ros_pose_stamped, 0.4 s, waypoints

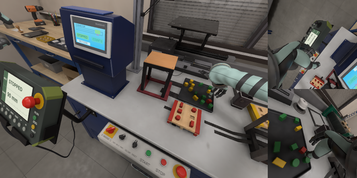R 502 -571 67, 0 1 -100, -2 -100 -1, 32, tips 12 17 105, 20 61 105, 5 61 106. L 487 201 420, 52 -59 -62, 41 -46 79, 30, tips 13 -18 104, 20 -61 105, 6 -61 105. Base. Head -12 32. Camera 194 -19 495, 70 -17 -69, -20 -98 4
right_pose: {position: {x: 0.5024, y: -0.5706, z: 0.0671}, orientation: {x: -1.000, y: 0.010, z: -0.002, w: 0.003}}
right_gripper: {position: 0.0320}
right_thumb: {thumb_x: 0.0124, thumb_y: 0.0169, thumb_z: 0.1045}
right_index: {index_x: 0.0204, index_y: 0.0615, index_z: 0.1053}
right_middle: {middle_x: 0.0054, middle_y: 0.0614, middle_z: 0.1056}
left_pose: {position: {x: 0.4870, y: 0.2011, z: 0.4200}, orientation: {x: 0.841, y: 0.319, z: 0.153, w: 0.410}}
left_gripper: {position: 0.0302}
left_thumb: {thumb_x: 0.0129, thumb_y: -0.0181, thumb_z: 0.1044}
left_index: {index_x: 0.0199, index_y: -0.0608, index_z: 0.1051}
left_middle: {middle_x: 0.0057, middle_y: -0.0610, middle_z: 0.1050}
base: {forward: 0.0000, left: 0.0000, turn_left: 0.000}
head: {pan: -0.201, tilt: 0.551}

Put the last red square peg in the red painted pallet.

right_pose: {position: {x: 0.5027, y: -0.5713, z: 0.0431}, orientation: {x: -0.999, y: 0.032, z: -0.001, w: -0.001}}
right_thumb: {thumb_x: 0.0126, thumb_y: 0.0177, thumb_z: 0.1045}
right_index: {index_x: 0.0204, index_y: 0.0600, index_z: 0.1053}
right_middle: {middle_x: 0.0054, middle_y: 0.0594, middle_z: 0.1056}
left_pose: {position: {x: 0.4863, y: 0.2010, z: 0.4203}, orientation: {x: 0.841, y: 0.319, z: 0.153, w: 0.410}}
left_gripper: {position: 0.0304}
left_thumb: {thumb_x: 0.0127, thumb_y: -0.0181, thumb_z: 0.1047}
left_index: {index_x: 0.0199, index_y: -0.0607, index_z: 0.1051}
base: {forward: 0.0001, left: 0.0001, turn_left: 0.000}
